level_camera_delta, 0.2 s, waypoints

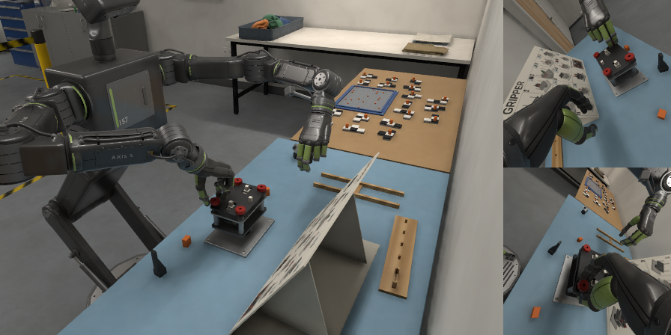R -103 534 786, 0 100 0, 70 0 72, 29, tips 15 25 124, 24 68 125, 6 69 126, -10 40 66, -22 40 59. L 146 511 914, 0 100 0, 40 0 92, 29, tips 15 -25 124, 23 -69 125, 7 -70 126, -10 -40 66, -22 -39 60. Base. Camera 673, -1 50 87, 100 2 0

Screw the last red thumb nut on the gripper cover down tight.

R500503499500457500493t500505500i500496500m500495500l500500500 L500500500500500500499t500500500i500500500m500499500r500500499l500500500 B500500500
